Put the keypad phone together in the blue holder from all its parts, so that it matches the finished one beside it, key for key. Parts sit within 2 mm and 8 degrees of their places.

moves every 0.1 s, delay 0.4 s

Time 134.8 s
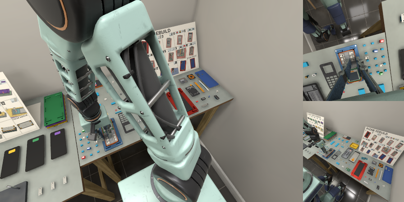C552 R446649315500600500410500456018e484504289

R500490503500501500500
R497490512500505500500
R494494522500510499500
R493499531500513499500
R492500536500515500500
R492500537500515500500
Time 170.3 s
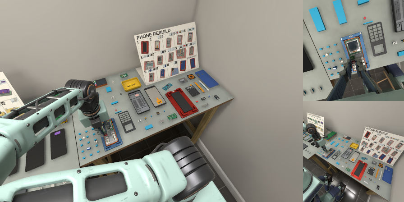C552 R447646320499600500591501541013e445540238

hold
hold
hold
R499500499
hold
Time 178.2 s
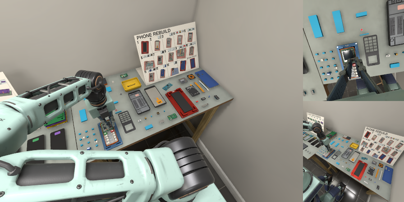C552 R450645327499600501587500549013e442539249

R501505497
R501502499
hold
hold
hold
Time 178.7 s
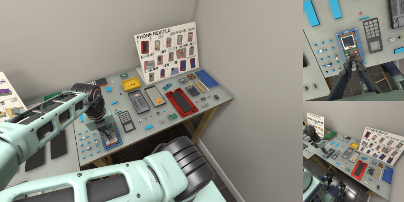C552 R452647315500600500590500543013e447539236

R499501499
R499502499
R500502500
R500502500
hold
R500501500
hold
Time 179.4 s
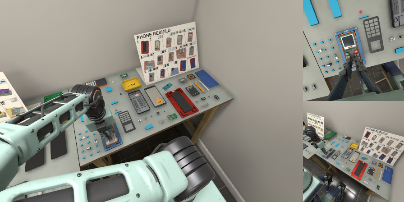C552 R451648315500600500590500543013e447539236

hold
hold
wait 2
R501500500
hold
hold
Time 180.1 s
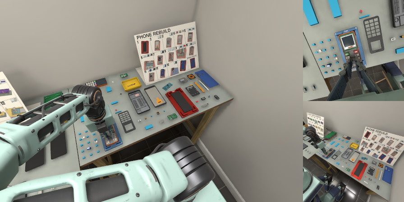C552 R451648315500600500590500543013e446539236

hold
R500501500500500500514
R500500500500500500504
hold
hold
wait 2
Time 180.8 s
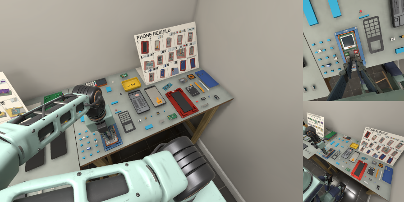C552 R452648315500600500590500543017e446539237

R499495501
R499490502500499500500
R499490508500494500500
R498494514500489500500
R496497519500485500500
R496499521500483500500e493499522
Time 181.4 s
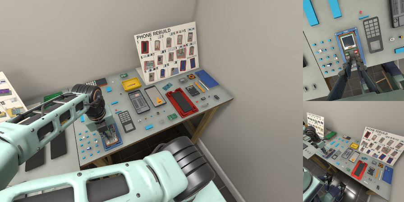C552 R451647315500600500590500543017e447539236

R497499522500483500500
R497500522500483500500
R497499523500483501500
R497499522500483501500
R497499522501483500500
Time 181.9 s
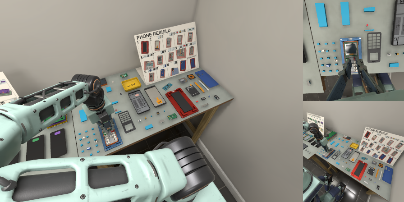C552 R450644324500600500577500563018e445537244

R496500522501483500500e496502520
R496500522500483500500
R496500522500484500500
R496500522500484501500
R496500523500483501500
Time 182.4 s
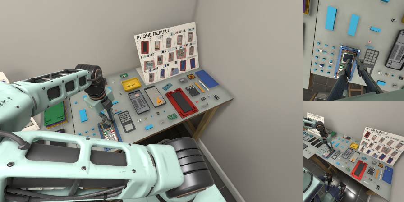C552 R448644335500600500556500583018e443535256

R497499522501483500500
R496499521501483500500e500503517
R496499521500483500500
R497499523500483500500
R497500522500483501500
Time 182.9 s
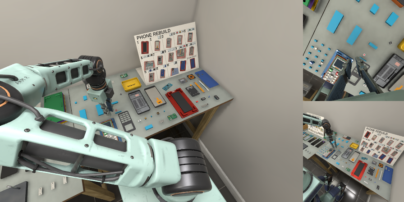C552 R446644349499600499524501597018e442536269

R497500522501483501500
R496500522501484501500
R496500521500484500500e500506518
R497501521500483500500
R497501521501483500500
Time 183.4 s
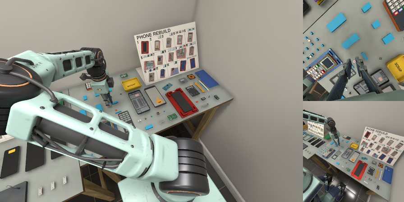C552 R444644360500600499491501600018e443537280

R497501521501483501500
R497502521500483501500
R498502521500483500500
R497501522501483500500
R496501521500483500500
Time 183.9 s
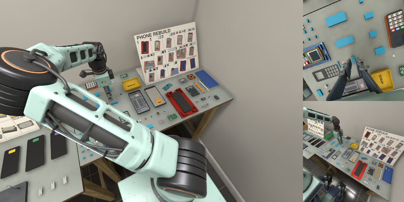C552 R442644372500600499460501592018e444540290

R497501522500483500500e504510519
R497502522500483501500
R497501521501483501500
R498501521501483501500
R497502521500483500500
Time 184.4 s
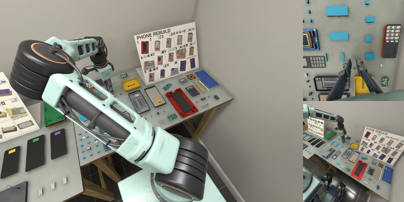C552 R440645383500600499433501574018e446543301

R497502521500483500500
R497502521500483500500
R497501521501484501500
R498502522501483501503
R498501522500483501500
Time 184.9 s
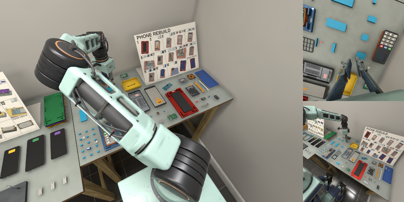C552 R439646394500600499415501552018e450547312

R497501522500483500500e509517520
R497502521500483500496
R496504520501484501500
R498509517501488501500
R498514511500492500500
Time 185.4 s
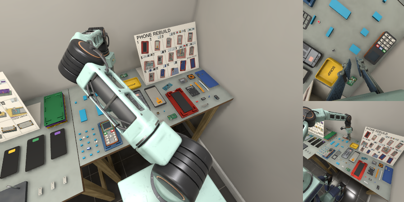C552 R437646407500600499402501519020e455554323

R498516506
R498513503
R499507502501500501500
hold
hold
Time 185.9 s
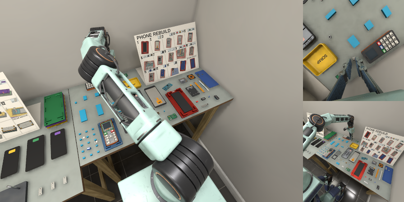C552 R436651415501600498400501496017e460564332

hold
hold
R500500500500501500500
R500500500500503500500
R500501501
R500502501
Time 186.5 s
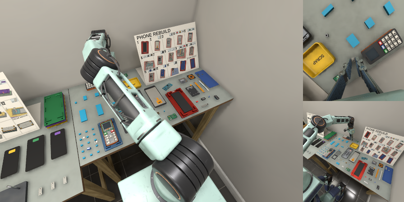C552 R435654415500600499400500496017e460566333

R500503500
hold
R500502499
hold
hold
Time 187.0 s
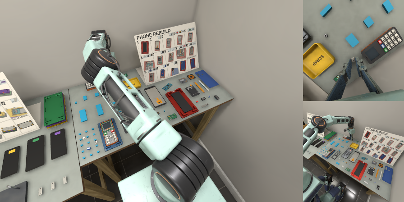C552 R435655416500600499400500499017e460567334

hold
R500500500500500500491
hold
hold
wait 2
R500500500500500500497
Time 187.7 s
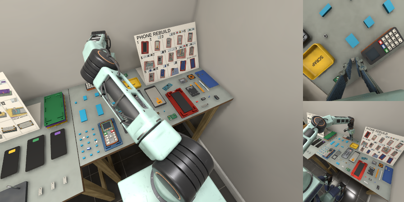C552 R435655415500600499400500499016e460567333

hold
hold
R500493500
R500486500
R501479497500499500500
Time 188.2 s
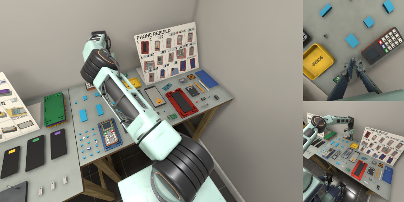C552 R435655415500600499400500499009e460567333

R501478492500496500500
R502484483500491500500
R504494475500486500500e486475475
R505499470500484499500
R505500469500483499500
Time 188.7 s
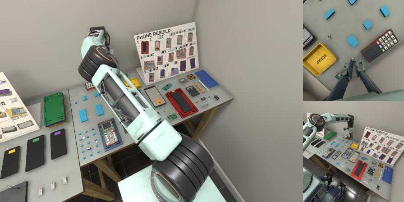C552 R436649414500600499400500498009e460564332

R505499469499483499500
R506500469499484499500
R505500470500484500500
R504500470500483500500
R504499470499484499500
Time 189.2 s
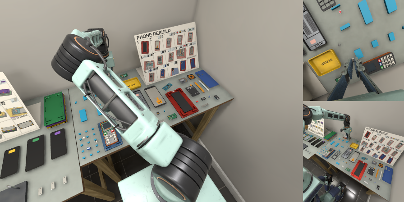C552 R438646400500600500404500471009e455549320

R504499470499484499500e500483480
R504499470499483500500
R504500470499483500500
R505500470500484499500
R506500470500484499500
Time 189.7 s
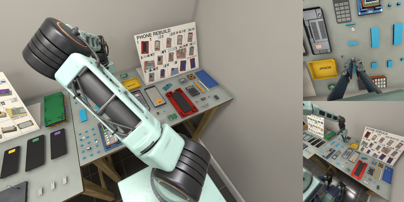C552 R441646384500600500418500443009e455536308

R506500470499484499500
R505500470499483500500
R504500470500483500500e508485483
R505500470500484499500
R504500469499484499500
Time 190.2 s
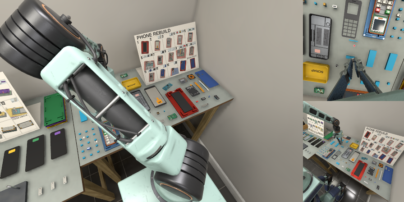C552 R444646368501600500440501420009e458526298

R504500470499484500500
R505500470500483500500
R505500470500484500500
R505500469499484500500
R505500470499484499500
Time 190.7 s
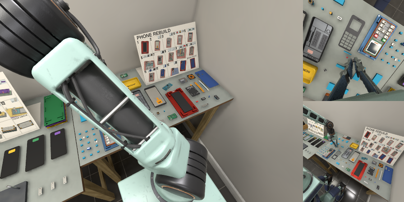C552 R446646351501600500467500406009e463517290

R505500470499483499500
R505500470500483500500e511490487
R505500470500484500500
R505500470499484500500
R505500470499484500500
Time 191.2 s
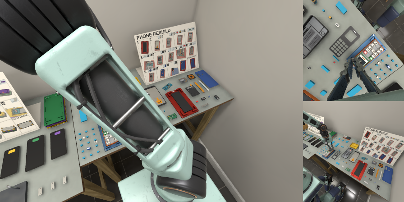C552 R449646335501600500498500400009e471510283

R504500471500484500500
R504500474500485499500
R503501479499488499500
R502504487499493500500
R502506493
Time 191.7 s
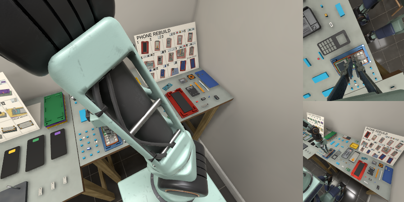C552 R452646318500600500529500404009e478504277

R501504497500499500500
hold
hold
hold
hold
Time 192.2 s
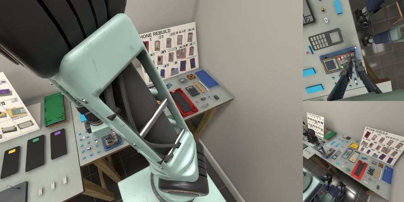C552 R453648310501600500543500410009e481503275

hold
R500501501
R500502501
R500502500
hold
R500501500
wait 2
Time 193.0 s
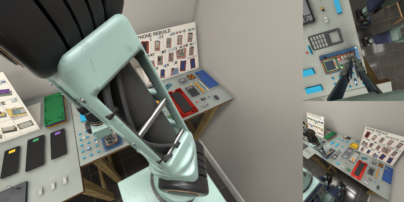C552 R453648310501600500543500410009e481503275

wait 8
R501500499
hold
hold
hold
R499500501
hold
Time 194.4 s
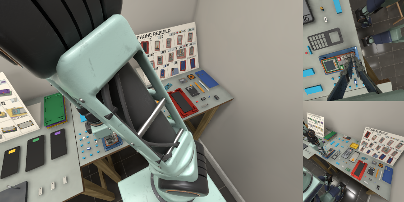C552 R453649310501600500543500410009e480503275

R499500501
hold
R500500500
hold
R501500499
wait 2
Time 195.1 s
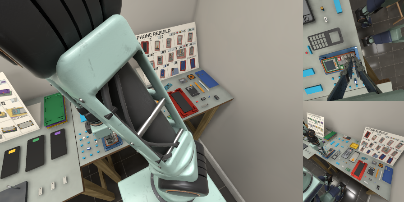C552 R453649310501600500543500410009e480503275

hold
R500500500500500500504
hold
hold
hold
hold
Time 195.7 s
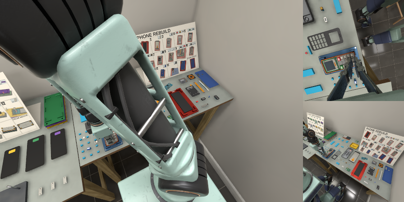C552 R453649310501600500543500410009e480503275

hold
R500495500
R498490501
R489491502500498500500
R479494504500497500504
R471498505500496500500e484508497
R467500506500495500500
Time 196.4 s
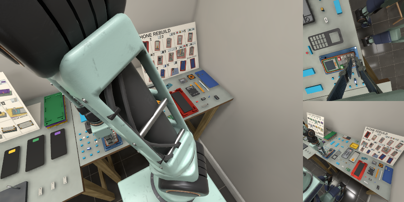C552 R453647310501600500543500410013e481503275

R464502506500495500497
R464502507500495501500
R465502506500495501500
R466501506500495501500
R466502506500495500500
